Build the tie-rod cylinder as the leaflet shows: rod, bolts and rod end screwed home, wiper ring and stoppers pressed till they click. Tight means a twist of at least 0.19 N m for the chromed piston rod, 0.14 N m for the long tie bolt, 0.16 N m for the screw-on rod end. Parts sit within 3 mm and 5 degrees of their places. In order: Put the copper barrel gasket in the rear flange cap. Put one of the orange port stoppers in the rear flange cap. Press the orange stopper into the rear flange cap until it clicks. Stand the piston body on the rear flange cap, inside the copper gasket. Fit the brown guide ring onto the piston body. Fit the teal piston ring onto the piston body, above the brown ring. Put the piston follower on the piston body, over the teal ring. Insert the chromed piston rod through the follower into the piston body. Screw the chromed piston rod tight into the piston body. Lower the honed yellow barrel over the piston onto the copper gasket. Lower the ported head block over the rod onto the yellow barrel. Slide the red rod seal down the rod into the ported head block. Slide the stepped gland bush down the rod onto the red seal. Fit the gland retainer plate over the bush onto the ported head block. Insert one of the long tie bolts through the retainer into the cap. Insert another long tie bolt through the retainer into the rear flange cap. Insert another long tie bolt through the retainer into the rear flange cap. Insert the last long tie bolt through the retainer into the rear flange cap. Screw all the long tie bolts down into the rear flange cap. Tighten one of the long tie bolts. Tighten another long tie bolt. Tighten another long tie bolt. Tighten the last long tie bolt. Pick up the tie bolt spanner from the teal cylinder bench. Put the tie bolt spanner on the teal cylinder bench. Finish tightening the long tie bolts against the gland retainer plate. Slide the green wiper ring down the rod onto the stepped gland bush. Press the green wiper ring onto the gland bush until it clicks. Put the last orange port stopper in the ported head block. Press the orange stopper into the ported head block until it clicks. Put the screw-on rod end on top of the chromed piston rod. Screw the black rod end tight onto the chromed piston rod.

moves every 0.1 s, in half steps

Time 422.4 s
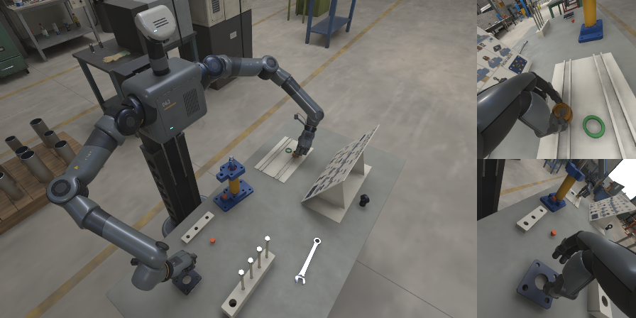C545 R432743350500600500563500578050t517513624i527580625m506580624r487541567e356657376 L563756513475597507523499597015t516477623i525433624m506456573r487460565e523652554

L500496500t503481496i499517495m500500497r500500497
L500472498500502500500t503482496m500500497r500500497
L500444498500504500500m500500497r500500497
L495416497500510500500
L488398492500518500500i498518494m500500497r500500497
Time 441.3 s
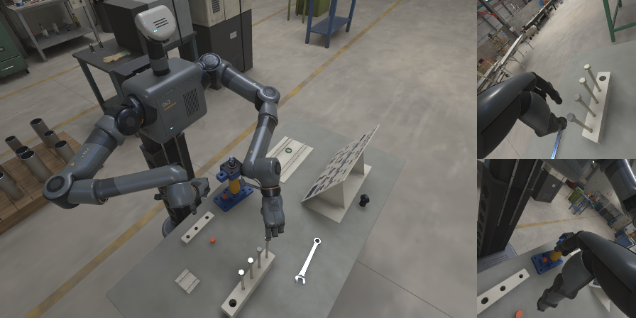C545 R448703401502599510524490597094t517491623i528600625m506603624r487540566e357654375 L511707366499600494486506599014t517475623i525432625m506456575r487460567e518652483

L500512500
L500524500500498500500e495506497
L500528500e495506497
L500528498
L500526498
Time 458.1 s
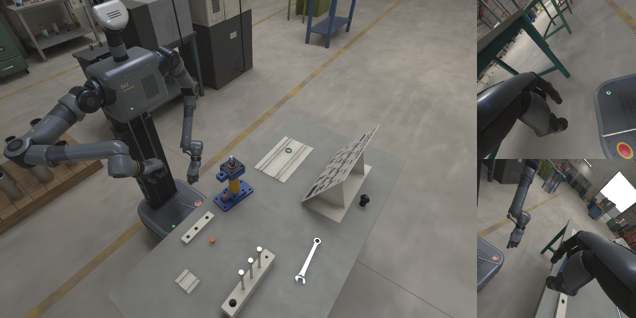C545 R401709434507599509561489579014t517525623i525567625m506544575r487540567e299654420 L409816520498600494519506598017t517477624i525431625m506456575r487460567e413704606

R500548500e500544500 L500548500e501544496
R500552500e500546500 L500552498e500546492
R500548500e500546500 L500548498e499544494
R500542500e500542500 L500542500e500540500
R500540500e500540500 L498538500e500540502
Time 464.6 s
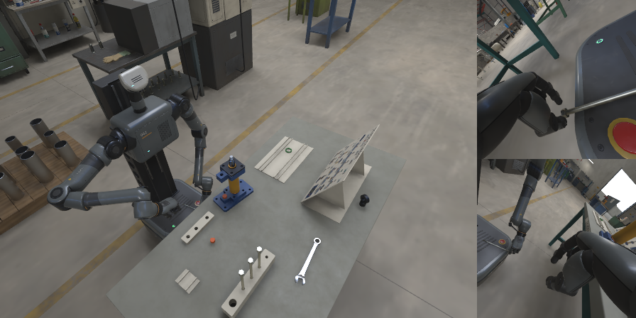C545 R401773434507599509561489579014t517525623i525567625m506544575r487540567e299719420 L415893515498600495519506598014t517475623i525432625m506456575r487460567e418774592

L502512498
L500500500500500500500
hold
hold
hold
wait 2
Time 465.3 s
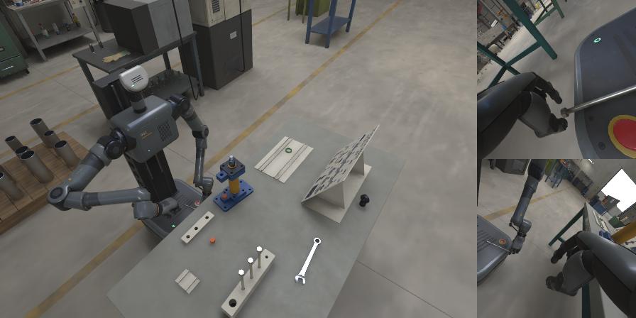C545 R401773434507599509561489578014t517525623i525567625m506544575r487540567e299719420 L415893515497600495520506598017t517477623i526431625m506456575r487460567e419774591

hold
hold
L500500500500502500500t500499500
L499500496500514500500t500498500i500502500
L501498494500526500500t500494499i499505499m500500499r500500499
L503498493500530500500t500499500i500501500m500500499r500500499
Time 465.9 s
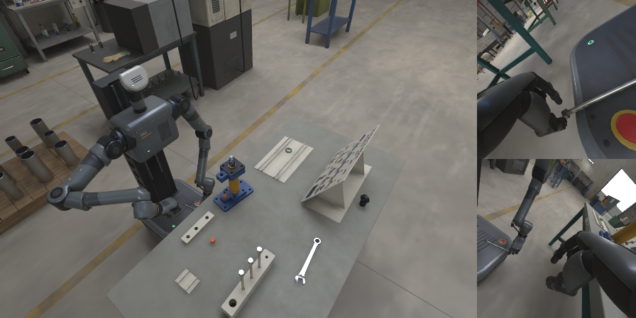C545 R401773434507599508561489578014t517525623i525567625m506544575r487540567e299719420 L415893514497600495533506594012t517474623i525434624m506456575r487460566e426773588

L504502497500528500500t500496499i499504499
L504506499500518500500t500500501i500500501m500500501r500500501e543490459
L504512499t500498500i500502500m500500501r500500501
L500512500500502502500t501494499i500506498m500500498r500500498
L500510500t500501500i500499500m500499500r500500499
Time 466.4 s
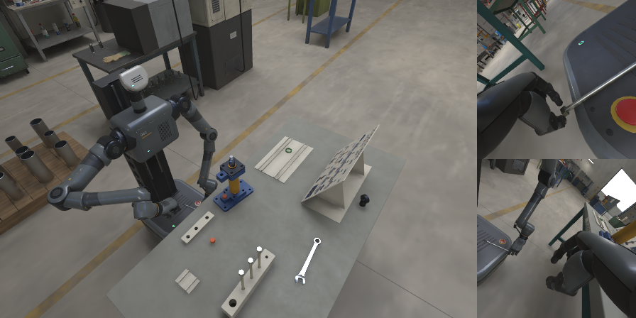C545 R401773434507599508561489578014t517525623i525567625m506544575r487540567e299719420 L415895514496600495543506590008t517471623i525436624m506456575r487460566e434771579

L500508500m500500501r500500501
Lm500500501r500500501
L500502500r500500501
hold
hold
hold
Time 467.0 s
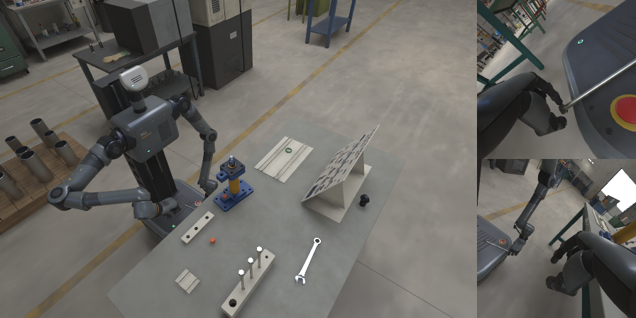C545 R401773434507599509561489578014t517525623i525567625m506544575r487540567e299719420 L415896514496600495543506590012t517473623i525434625m506456575r487460567e434771577

L498500500500498500500
hold
L498500500500498500500
hold
hold
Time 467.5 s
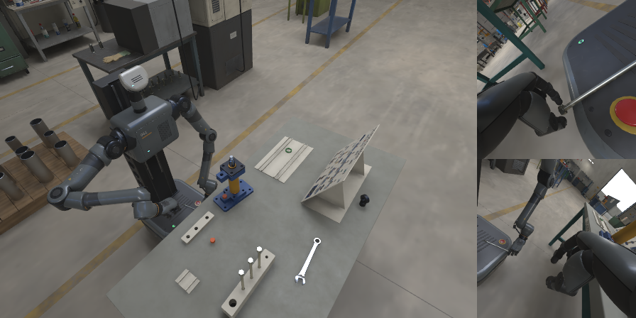C545 R401773434507599509561489578014t517525623i525567625m506544575r487540567e299719420 L415896514496600495542506591012t517473623i525434625m506456575r487460567e433771578

Lt500497500i500503500
Lt500495500i500505500
hold
Lt500496500i500505500
Lt500502500i499505500
Li499505500
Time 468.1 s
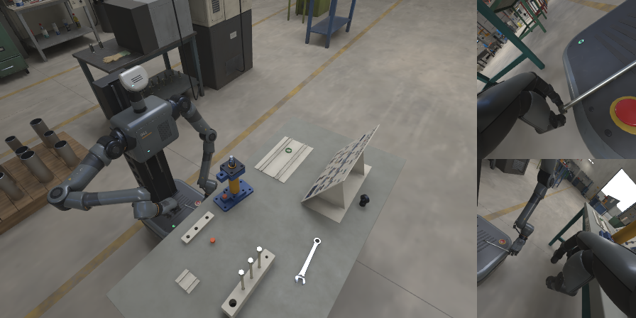C545 R401773434507599509561489578014t517525623i525567625m506544575r487540567e299719420 L415896514496600495542506591005t517469624i525439625m506456575r487460567e433771578

Lt501497499i500503498r500500499
Lt501495499i500503498m500500497r500500497
Lt501493499i500503499
Lm500500497r500500497
Lt501496499m500500497r500499498
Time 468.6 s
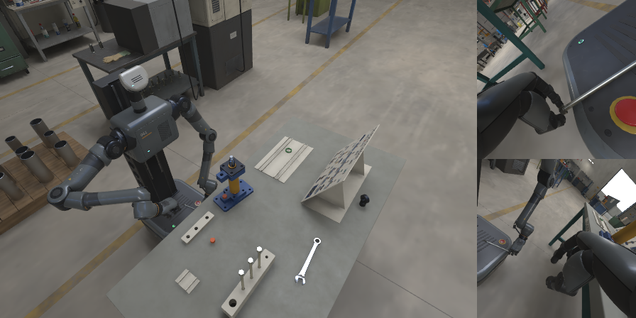C545 R401773434507599509561489578014t517525623i525567625m506544575r487540567e299719420 L415896514496600495542506591003t516469623i525441625m506456572r487460564e433771578

Lr500499498
Lt501497500m500500498
hold
hold
L504500497
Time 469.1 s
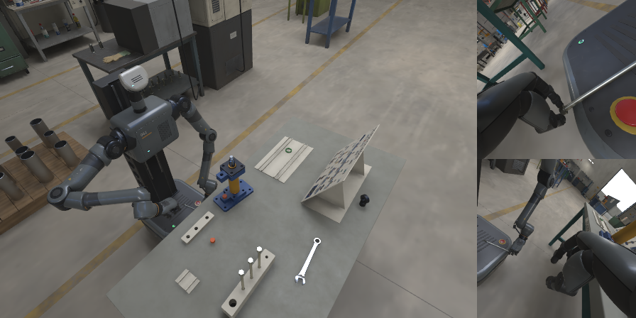C545 R401773434507599509561489578014t517525623i525567625m506544575r487540567e299719420 L415896514496600495542506591003t516469624i525442625m506456569r487459562e433771578

L507500497
L511500494t501495499i500505498r500500499
L513500493i500504499
L511500496t500497499m500500499
L508500498t500497499i500502499r500500499
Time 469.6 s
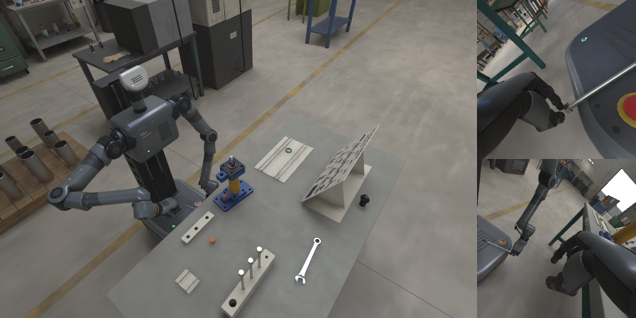C545 R401773434507599509561489578014t517525623i525567625m506544575r487540567e299719420 L417896513496600495542506591000t517464623i524446624m506456569r487459561e435771576

L498500500i500502499m500500498
Lt500498500r500500499
hold
Lt500499500
Lr500499499
Lt499500501i500498502m500500508r500501507
